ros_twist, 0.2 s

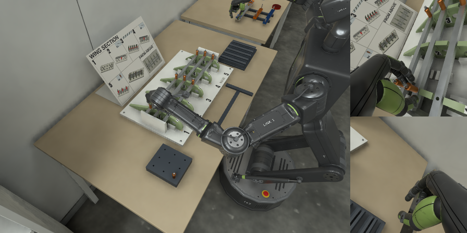R 474 -446 183, 0 1 -100, 100 -1 0, 11, tips 15 28 125, 15 65 126, 7 43 74, -10 40 66, -22 39 60. L 591 329 94, 7 -3 -100, -64 76 -7, 26, tips 15 -27 124, 24 -69 126, 6 -69 125, -10 -42 60, -22 -41 55. Base. Camera 239 909 884, 26 -56 -78, -90 -43 0

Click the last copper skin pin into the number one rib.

right_twist: {linear: {x: 0.000, y: 0.000, z: 0.000}, angular: {x: 0.00, y: 0.00, z: 0.00}}
right_gripper: {position: 0.011}
right_thumb: {thumb_x: 0.000, thumb_y: 0.000, thumb_z: 0.000}
right_index: {index_x: 0.000, index_y: 0.000, index_z: 0.000}
right_middle: {middle_x: 0.000, middle_y: 0.000, middle_z: 0.000}
right_ring: {ring_x: 0.000, ring_y: 0.000, ring_z: 0.000}
right_little: {little_x: 0.000, little_y: 0.000, little_z: 0.000}
left_twist: {linear: {x: -0.005, y: 0.007, z: 0.077}, angular: {x: 0.00, y: 0.00, z: 0.00}}
left_gripper: {position: 0.025}
left_thumb: {thumb_x: 0.000, thumb_y: 0.000, thumb_z: 0.000}
left_index: {index_x: 0.000, index_y: 0.000, index_z: 0.000}
left_middle: {middle_x: 0.000, middle_y: 0.000, middle_z: 0.000}
left_ring: {ring_x: 0.000, ring_y: 0.010, ring_z: 0.013}
left_little: {little_x: 0.001, little_y: 0.003, little_z: 0.008}
cmd_vel: {linear: {x: 0.000, y: 0.000}, angular: {z: 0.00}}
